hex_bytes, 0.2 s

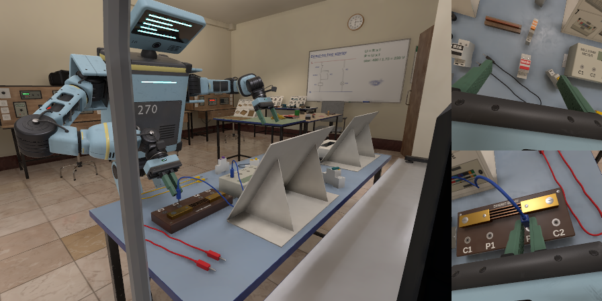R -164 309 722, 51 71 -49, -70 1 -72, 11. L 224 146 1219, 36 87 -34, -69 0 -72, 110. Base. Camera 390, 0 24 97, 100 1 0

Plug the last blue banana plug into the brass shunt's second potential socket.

7EE7FD812800800800FFF800800800800800800000800800800
